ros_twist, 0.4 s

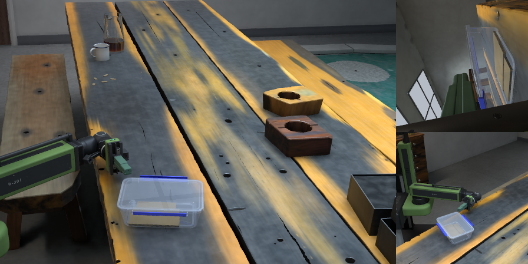R 425 -342 95, -53 -84 7, -4 -6 -100, 0. Camera -810 -1292 969, 79 44 -43, 51 -86 4

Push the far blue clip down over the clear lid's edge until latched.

twist: {linear: {x: 0.002, y: 0.001, z: 0.000}, angular: {x: -0.02, y: 0.02, z: 0.00}}
gripper: {position: 0.000}
